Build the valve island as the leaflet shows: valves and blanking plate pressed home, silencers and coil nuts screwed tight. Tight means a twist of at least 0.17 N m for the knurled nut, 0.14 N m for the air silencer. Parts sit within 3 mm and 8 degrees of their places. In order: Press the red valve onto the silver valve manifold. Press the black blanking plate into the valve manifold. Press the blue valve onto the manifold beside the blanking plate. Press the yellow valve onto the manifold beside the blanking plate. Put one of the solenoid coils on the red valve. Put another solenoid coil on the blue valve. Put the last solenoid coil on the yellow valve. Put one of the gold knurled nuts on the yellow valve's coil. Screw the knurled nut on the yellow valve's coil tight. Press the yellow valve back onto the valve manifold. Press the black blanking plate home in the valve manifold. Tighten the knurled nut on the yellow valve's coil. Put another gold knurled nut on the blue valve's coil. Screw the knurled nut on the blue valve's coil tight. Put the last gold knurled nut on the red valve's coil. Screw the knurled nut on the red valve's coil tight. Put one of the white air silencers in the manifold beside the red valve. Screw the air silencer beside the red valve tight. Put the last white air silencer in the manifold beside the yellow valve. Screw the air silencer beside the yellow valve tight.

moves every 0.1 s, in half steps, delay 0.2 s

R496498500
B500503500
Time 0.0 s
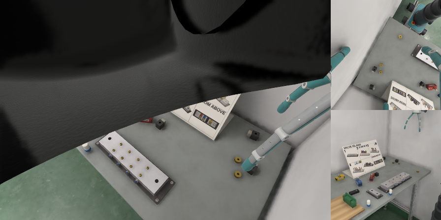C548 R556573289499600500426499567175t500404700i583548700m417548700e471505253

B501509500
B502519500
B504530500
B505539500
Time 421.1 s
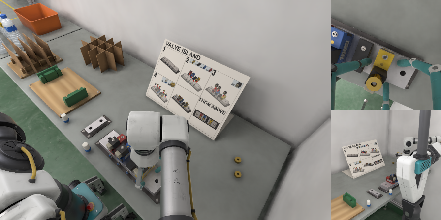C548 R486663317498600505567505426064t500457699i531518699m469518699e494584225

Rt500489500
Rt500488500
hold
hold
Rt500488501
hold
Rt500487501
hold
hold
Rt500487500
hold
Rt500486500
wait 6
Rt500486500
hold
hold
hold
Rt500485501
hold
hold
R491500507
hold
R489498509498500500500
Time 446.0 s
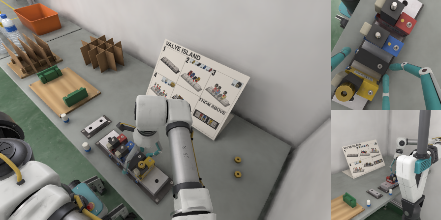C548 R482662336488599512567499574071t500406700i514508700m486508699e505594240

R496484504493500495500
R494484505493500493500
R492484503493500491500
R492482505491500491500
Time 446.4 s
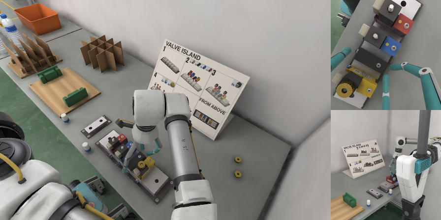C548 R482660336491599508567500574071t500406700i514508700m486508699e507595244

R490484503491500491500
R490486503491500491500
R492488501493500491500
R494490501
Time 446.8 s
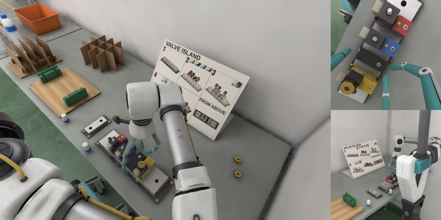C548 R482657336496600503567500574071t500406700i514508700m486508699e510595251

hold
hold
hold
Rt500502500i497498500m503498500
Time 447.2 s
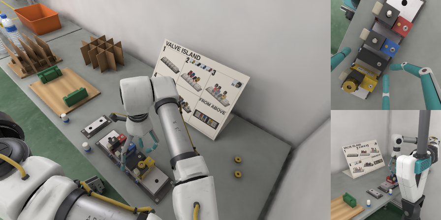C548 R481656336500600501567499574071t500406700i514508700m486508699e511595253

R496498498t500504500i495497500m504497500
R494498497m504497500
R489498495t500504500i495497500m504498500
R487498493t500504500i495497500m504498500
R487498491i495497500m504498500
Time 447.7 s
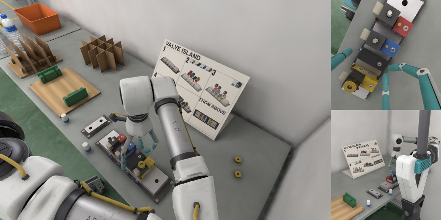C548 R481656336500600501567499574061t500410700i509505700m490505699e511595253

R489498491t500503500i496497500m504498500
R489496489t500503500m505498500
R489496489t500503500m504498500
R489498489t500503499
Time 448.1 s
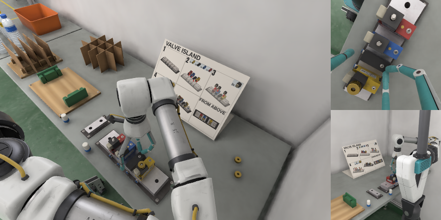C548 R479656335500600501567499574052t500415700i505502700m494503700e510595252

R489500489t500503499m503499499
R489500489t500504500i497500499
R489498491t500506500
R489496491t500506500
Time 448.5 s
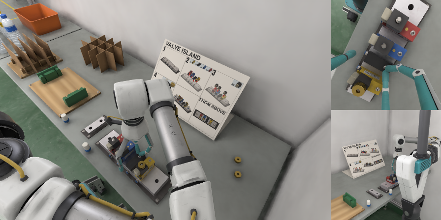C548 R478656333500600501567499574048t500419699i505501701m495502700e509595250

R489496493t500505500
R489498491t500505500
R489498491t500505500
R489498491t500505500
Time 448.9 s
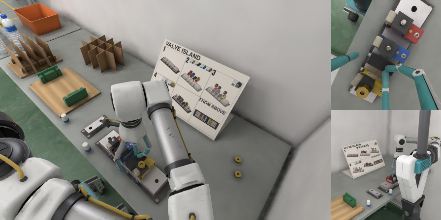C548 R476656331500600501567499574043t500427699i505501700m495502700e509594249

R489498491t500505500
R489498493t500505500
R491498495t500505500
Rt500505500
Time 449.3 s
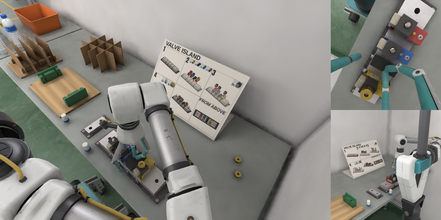C548 R475656329500600501567499574039t500434699i505501700m495502700e508594247

Rt500505500
Rt500505500
Rt500505500
Rt500505500
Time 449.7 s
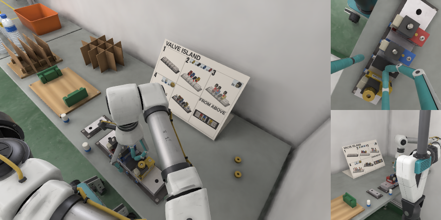C548 R475656329500600501567499574034t500440699i505501700m495502700e508594247

Rt500505500
Rt500505500
Rt500505500
Rt500505500
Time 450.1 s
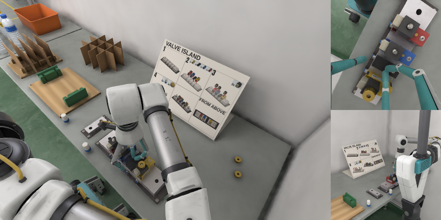C548 R475656329500600501567499574030t500447699i505501700m495502700e508594247

Rt500505500
Rt500505500
Rt500505500
Rt500505500
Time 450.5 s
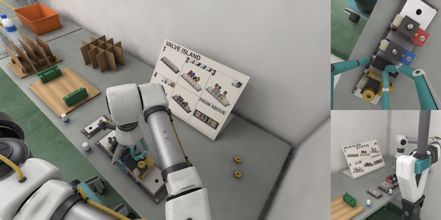C548 R475656329500600501567499574026t500453699i505501700m495502700e508594247

Rt500505500
Rt500505500
Rt500505500
Rt500505500
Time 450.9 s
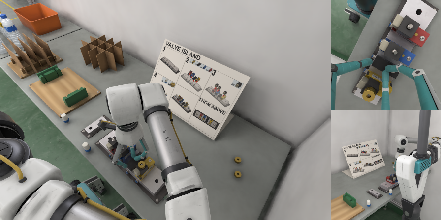C548 R475656329500600501567499574021t500460699i505501700m495502700e508594247

Rt500505500
Rt500505500
Rt500505500
Rt500505500
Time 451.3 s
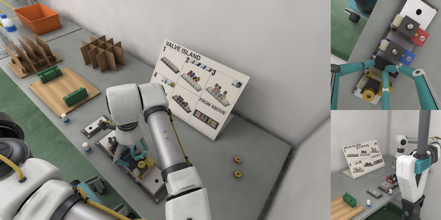C548 R475656329500600501567499574017t500466699i505501700m495502700e508594247

Rt500505500
Rt500505500
R496500500t500505500
R496502500t500505500
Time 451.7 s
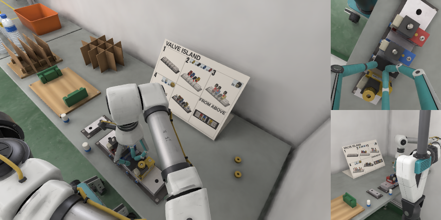C548 R475656329500600501567499574012t500473699i505501700m495502700e508594247

R496504500t500505500
R496506500t500505500
R496506498t500505500
R496504498t500505500
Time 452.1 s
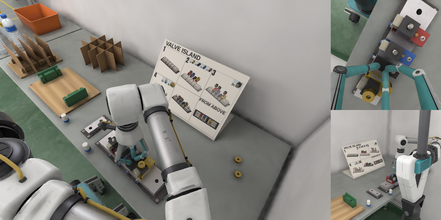C548 R474657329500600501567499574008t500480699i505501700m495502700e508594247

R496502498t500505500
R496502500t500505500
R498502500t500505500
R498502500t500505500
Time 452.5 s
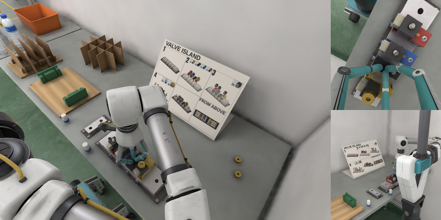C548 R474658329500600501567499574003t500487699i505501700m495502700e508594247

R496502500t500505500
R496504500t500505500
Rt500505500
R496502500t500505498i492496497m508496497
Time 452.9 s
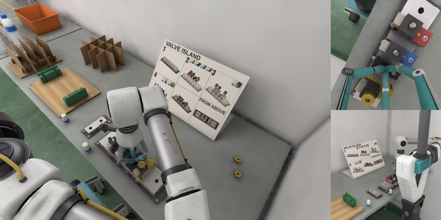C548 R474659329500600501567499574000t500492700i505502701m495502700e508595247

R496502502t500513494i481489491m519489491
R496502502t500522489i469483483m530482483
R498504500t500527487i464480478m536479478
R498504500
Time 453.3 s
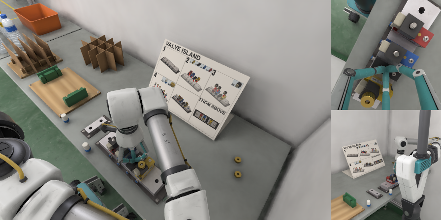C548 R474660329500600501567499574000t500495699i504502700m496502700e508595247

hold
R498506500
R498508500
hold
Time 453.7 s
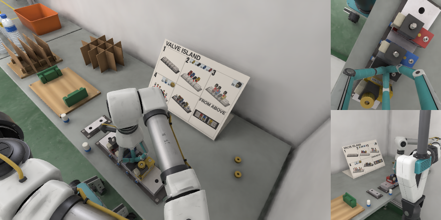C548 R474660329500600501567499574000t500496698i504502699m497502699e508595247

R498510500m535480479
R500512500498500500500i465480479
hold
R500514500
R498516498
hold
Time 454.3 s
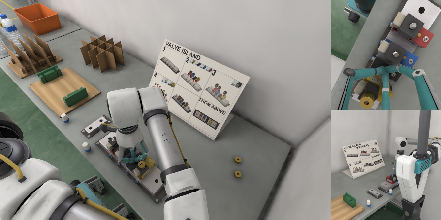C548 R474660329500600501567500574000t500496698i504501699m497502699e508595247

R498518498
R498498500
hold
hold
hold
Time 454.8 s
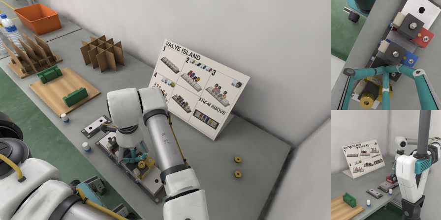C548 R474660329500600501567500574000t500496698i504502699m497502699e508595247

hold
hold
R498492498t500520491i470484484m528483484
R496484498500500498500t500516494i475486488m524485488
R496470500t500514495i478488490m520487490
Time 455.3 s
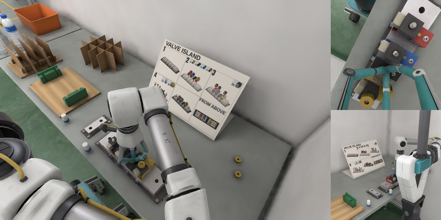C548 R474660329499600500567500574000t500496698i504501699m497503699e508595247

R494460503t500512496i480489491m518488491
R496454502t500511496i482490492m517490492
R498452502t500510497i483491493m516490493
R498454500i484492493m515491493
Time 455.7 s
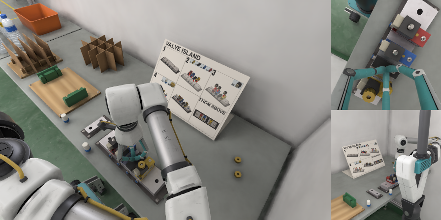C548 R474655329500600500567499574000t500495699i505502700m496502700e509594248

R496454502500500498500t500509497i485492494m514491494
R496462502m514492494
R494472503t500509497
R496484500t500508497i486493494m513492494
